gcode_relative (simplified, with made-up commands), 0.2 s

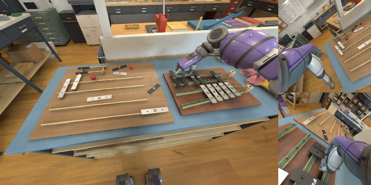R 532 -307 45, -1 -2 -100, -1 100 -2, 10, tips 18 29 107, 18 63 108, 7 45 62, -10 43 56. L 353 444 262, 0 0 -100, -100 0 0, 96, tips 15 12 123, 21 -106 124, 4 -106 125, -13 -107 122. Base. Head -8 52. Camera 171 -11 411, 61 -9 -79, -14 -99 0

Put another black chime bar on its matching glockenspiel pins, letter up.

T1 G91 G1 X0.3 Y0.1 Z-4.7 A0.0 B0.0 C0.0 S0.0
